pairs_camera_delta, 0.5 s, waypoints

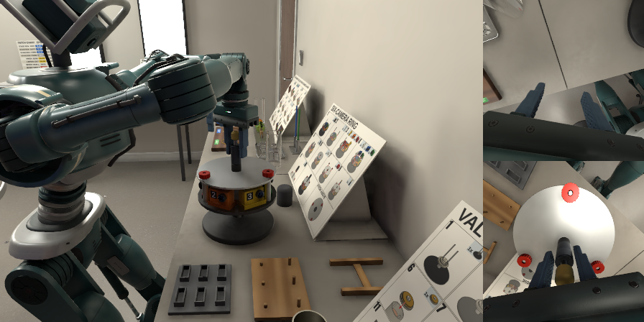R -13 -26 833, 2 93 37, -77 -22 60, 34. L -86 -124 1139, 2 93 37, -49 33 -80, 62. Base. Camera 505, -2 -93 -37

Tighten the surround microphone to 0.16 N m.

R: position x=-1 y=+1 z=+0 rotation rx=-0.1 ry=-2.5 rz=-0.9 grip=-17 | L: position x=+0 y=+0 z=+0 | base forward=+0 left=+0 turn_left=+0.0
